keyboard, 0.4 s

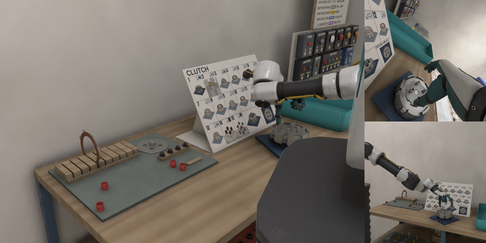R 365 394 1052, 21 96 15, 79 -26 56, 90, tips 15 -6 124, 24 99 125, 6 99 125, -10 40 66, -21 39 60. Base. Camera 512, 0 37 93, 100 1 0

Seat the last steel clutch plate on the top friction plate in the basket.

> d6 f26 s6
